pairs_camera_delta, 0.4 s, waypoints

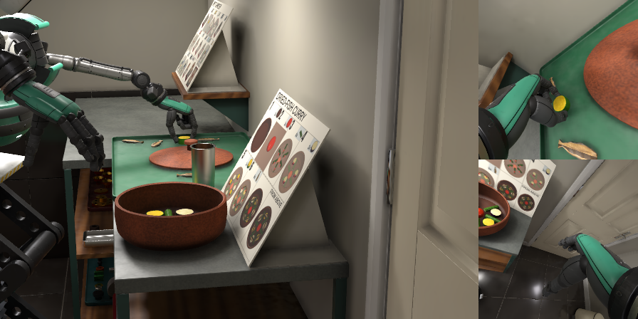R -289 1 1243, 1 96 27, 100 2 -9, 96, tips 15 -12 123, 21 106 124, 4 106 125, -13 107 122, -28 104 102. L -169 -67 2322, 11 95 29, -96 17 -20, 19, tips 15 -23 124, 16 -70 125, 6 -44 72, -10 -40 64, -21 -39 58. Base. Camera 582, 0 -96 -27

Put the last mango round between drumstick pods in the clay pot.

R: position x=+0 y=+0 z=+0 thumb thumb_x=+0 thumb_y=+0 thumb_z=+0 index index_x=+0 index_y=+0 index_z=+0 | L: position x=+1 y=-31 z=-15 grip=-15 thumb thumb_x=+1 thumb_y=-11 thumb_z=-2 index index_x=+1 index_y=+10 index_z=-2 middle middle_x=+0 middle_y=+0 middle_z=-5 ring ring_x=+0 ring_y=+0 ring_z=-4 little little_x=+1 little_y=+0 little_z=-3
